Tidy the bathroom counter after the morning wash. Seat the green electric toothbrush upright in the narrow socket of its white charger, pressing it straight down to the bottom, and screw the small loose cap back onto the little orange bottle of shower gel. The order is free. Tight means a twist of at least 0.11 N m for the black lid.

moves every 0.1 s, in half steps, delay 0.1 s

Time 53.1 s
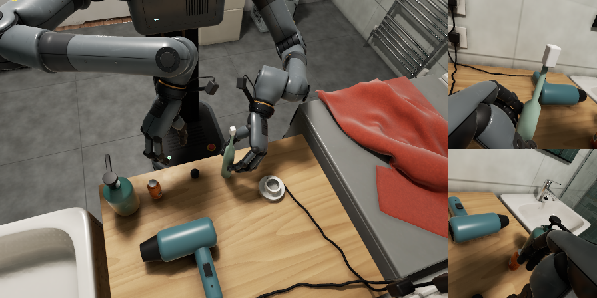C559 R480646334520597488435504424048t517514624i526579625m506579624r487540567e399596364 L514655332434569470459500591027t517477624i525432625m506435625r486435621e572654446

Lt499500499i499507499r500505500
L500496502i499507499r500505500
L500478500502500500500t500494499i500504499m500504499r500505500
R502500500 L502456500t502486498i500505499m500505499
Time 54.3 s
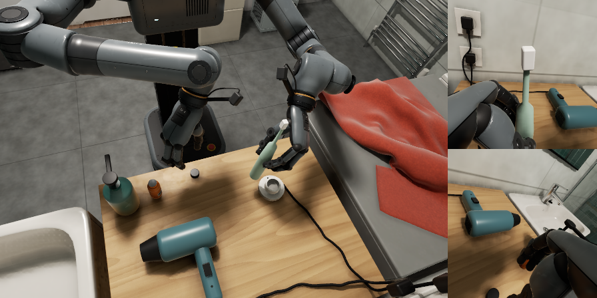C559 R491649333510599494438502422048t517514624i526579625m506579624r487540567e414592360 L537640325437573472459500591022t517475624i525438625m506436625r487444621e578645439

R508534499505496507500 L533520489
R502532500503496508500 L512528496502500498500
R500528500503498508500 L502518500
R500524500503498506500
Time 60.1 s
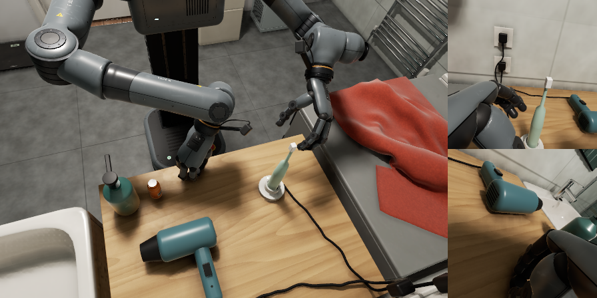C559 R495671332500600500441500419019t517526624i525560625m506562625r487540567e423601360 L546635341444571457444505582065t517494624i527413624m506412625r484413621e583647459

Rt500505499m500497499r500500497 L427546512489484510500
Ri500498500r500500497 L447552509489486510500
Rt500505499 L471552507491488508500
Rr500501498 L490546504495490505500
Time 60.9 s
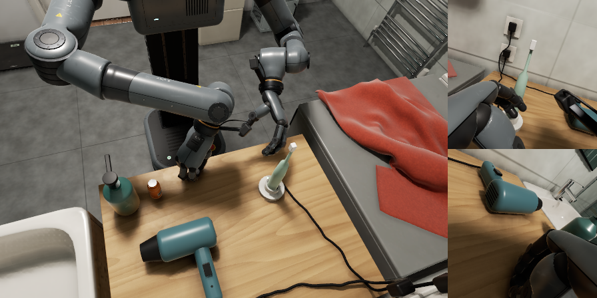C559 R495671332500600500441500419018t517527624i525561625m506562625r487541561e423601360 L531650344445561442431507572065t517494624i527413624m506412625r484413621e573658467

R500500500m500496498r500500499
R500490500500494500500 Lt500499500
R500476500500486500500
R500458500500478500500r500501499
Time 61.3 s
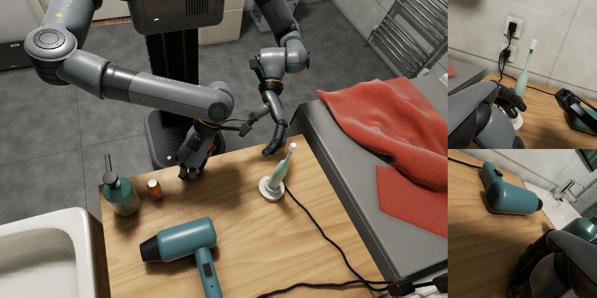C559 R495670332500600500443500418018t517527624i525561625m506562625r487541560e423601360 L531650344445561442431507572065t517494624i527413624m506412625r484413621e573658467

R498446500500472500500t501507498 L496498501
R492444499500468500500i500498499 L479502497500494502500
R488446498502468500500m500495498r500500499 L463504494501486504500
R488462498502478500500 L456500493500488502500e505494469
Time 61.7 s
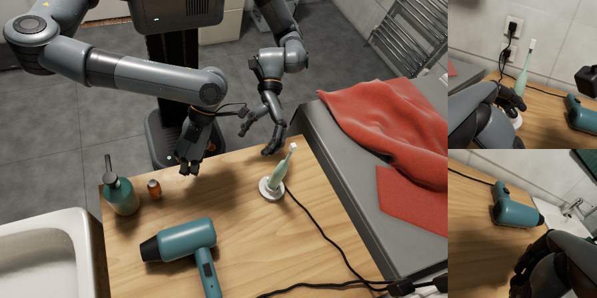C559 R494659332500600499461500408017t517527623i525561625m506562625r487542559e416594360 L529651344446560441430507571064t517494624i527413624m506412625r484413621e572659466

R489478498500488500500 L454496493500492502500e567440453
R491486497500492500500 L452496494e613370423
R493488497500492500500 L469502497500494502500e614320406
R491488497500492500500 L481506497502490502500e578316406
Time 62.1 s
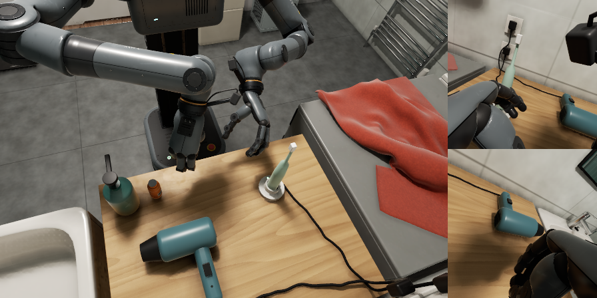C559 R491653331500600500473500404017t518527623i525561624m506562625r487542558e409590361 L518650342450559437425506566064t517494624i527413624m506412625r484413621e589636449

R488488498500492500500 L485502496502490502500e533346416
R488486500500490500500 L483500497502490502500e505388428
R482482499502484500500 L463502496503484504500e471424411
R471470495502476500500 L429506489503476506500e434462383
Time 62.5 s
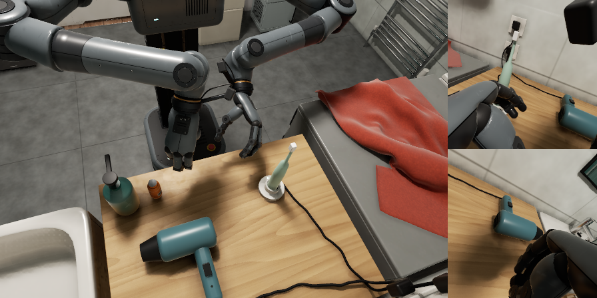C559 R489650331500600500479500402017t518527623i525561624m506562625r487542558e406589362 L516651341454559433420505560064t517494624i527413624m506412625r484413621e592613436

R456464491500470500500 L402508484503470506500e404494372
R448464490500468500500 L390510485505468505500e383504379
R450464492502468498500 L397510488499472506500e381500402
R454464491502468498500 L407514491487482508500e390484425
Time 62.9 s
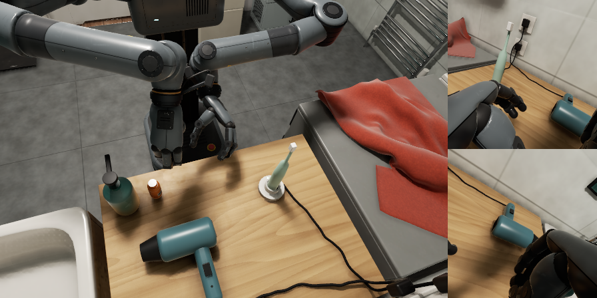C559 R481643329500600500501500400017t518527623i525561624m506562625r487542558e393585368 L499653338466558425409500541064t517494624i527413624m506412625r484413621e573609410

R460466492500470500500 L419518491477490510500e389466439
R465470494500474500500 L425522490471494511500e391460451
R466476493500478500500 L433524487471496511500e393470465
R473480494502482500500 L443524483475496508500e401484478
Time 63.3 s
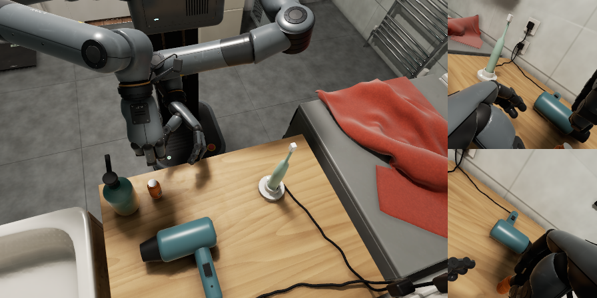C559 R472636328500600500523500403017t518527623i525561624m506562625r487542558e380582377 L480656335471542414405500532064t517494624i527413624m506412625r484413621e548603396

R483486497502488500500 L458522478481496507500e417490487
R494494499t499507499 L478520475485498507500e434494495
L491516479488498504500e463500498
R502500500500500500500 Le488504500
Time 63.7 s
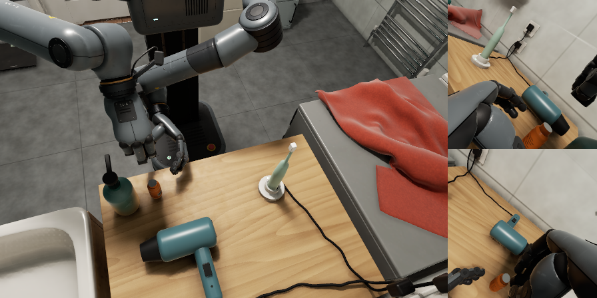C559 R467633327500600500533500405017t517527623i525561624m506562625r487542558e375581381 L471660330471525408405500530064t517494624i527413624m506412625r484413621e530601393

hold
hold
R500500502
L500500500
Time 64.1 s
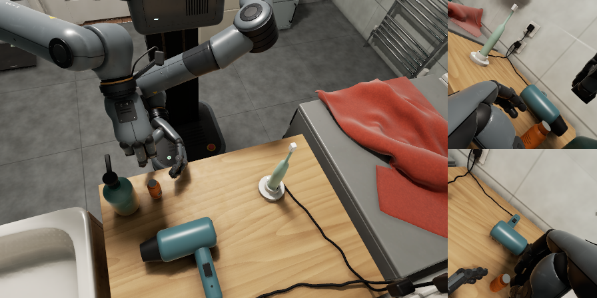C559 R468633327500600500533500405018t517527624i525561624m506562625r487542558e375580381 L471661328471523407405500530064t517494624i527413624m506412625r484413621e528601393

Rt501508498m500494498 L499500496t500498500i500504501m500503500r500503500
Rt501512497i500496499m500492497 L499506484t500496500i499506501m500505500r500505500e488494500
Rr500501499e500504500 L497512470i499505500e474488500
Rt501512497 L494514462t500496500i500503500m500505500r500505500e465486500
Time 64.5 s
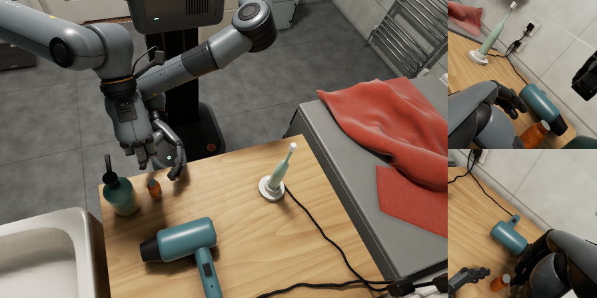C559 R468633327500600500533500405017t517527623i525560624m506562625r487542558e375580381 L471661326471523407405500530058t517492624i527417625m506416625r484416621e527601393

Ri500496499 L494512461t500496500i500504500m500506500r500505500e468492501
L496508466t500496500i500505500r500505500e476496502
L498506478t500496500i500505500m500506500r500505500e484496501
Re500500500 L498504490t500496500i499506500m500506500r500505500e490498502
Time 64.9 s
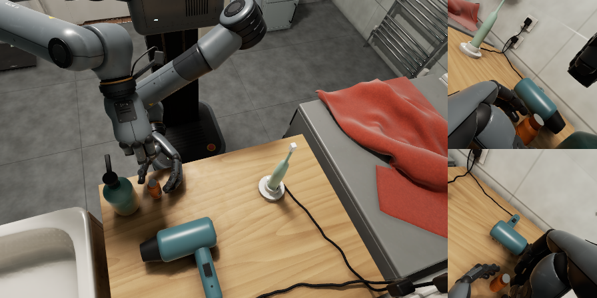C559 R467633327500600500532500405017t517528623i525560624m506562625r486543557e375581381 L469664318471523407405500530049t517487624i526422625m506422625r485421621e520599393

Lt500496500i499506500m500506500r500505500
L500500500t500496500i499506500m500506500r500505500
Lt500496500i499507500m500506500r500505500
Lt500495500i499506500m500506500r500505500
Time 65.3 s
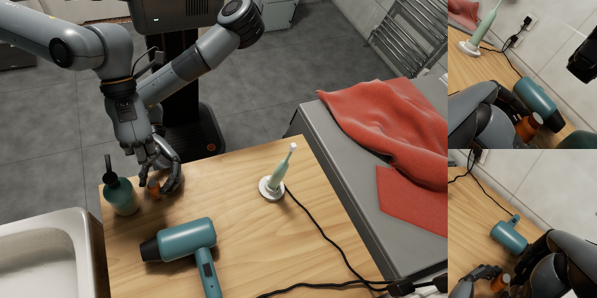C559 R468633327500600500533500405017t517528623i525560624m506562625r486543557e375581381 L469664317471523407405500530037t517483624i526429625m506429625r485427621e518599393

Lt500495500i499507500m500506500r500505500
Lt500495500i499507500m500506500r500505500
R500500500500498500500 Lt500495500i499507500m500506500r500505500
R500500500500494500500 Lt500496499i500503499m500502499r501508500
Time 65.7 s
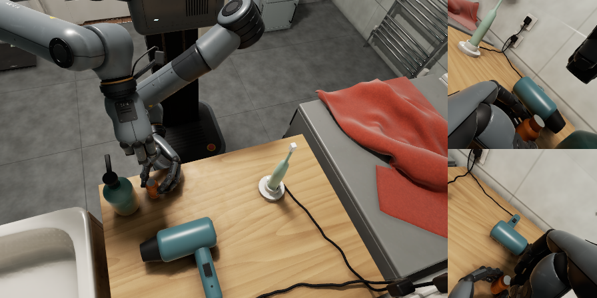C559 R468633327500600500533500406017t517528623i525560624m506562625r486543557e375581381 L469664317471523407405500530027t517479624i525436626m506435626r486433621e518599393

R500502498500490500500 Lt501491498i500504498m500502498r501508500
R500506498500482500500 Lt501486497i500506497m500502498
R498508498500478500500 L500498500t501486497m500503498r500502499
R498506498500476500500 L500484500r500503499e496478499
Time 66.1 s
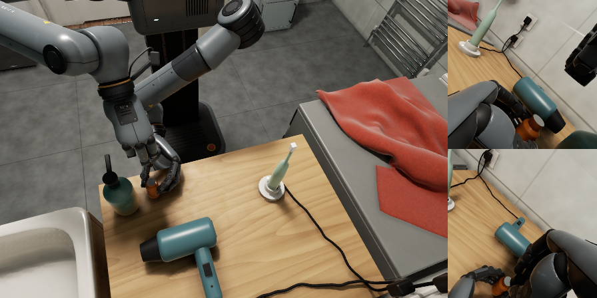C559 R468634327500600500543500410017t517528623i525560624m506562625r486543557e374581381 L469664317471523407405500530026t517478624i525436625m506436625r486439622e518599393

R500506500500478498500 L501466504
R500506500500480498500 L501460518r500502499
R500504498500484500500m500491496r500500499 L504462534r500503499
R500502498500488500500 L504470538
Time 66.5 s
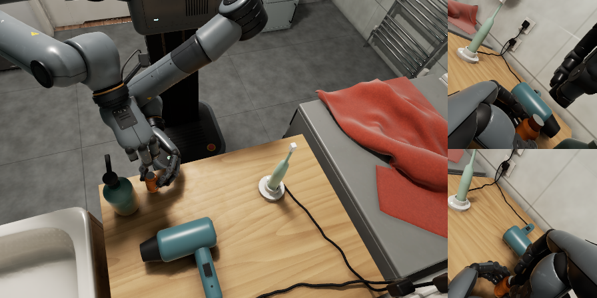C559 R467635326500600500558500418017t517528623i525560624m506562625r486543557e372583383 L469656321471523407405500530025t517478624i525436625m506436624r486439621e520591393

R500504500500490500500 L504482536
R500502500500494500500 L502494522
R500500500 L501498506500500500500
hold
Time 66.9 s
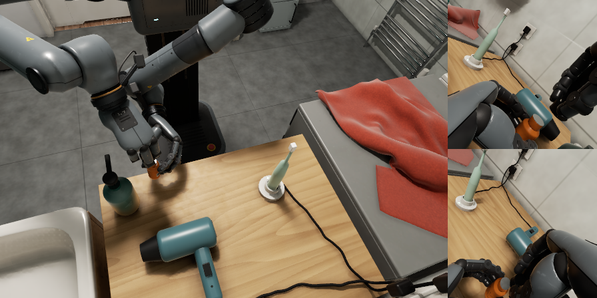C559 R467636326500600500562500421016t517527623i525560624m506561624r486543556e372583383 L470654326471523407405500530025t517478624i525436625m506436624r486439621e521589393

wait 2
R502502502
R502506502 L498498502502500500500
R505510503 L500498502504500499500
R505510503 L500498500504500499500
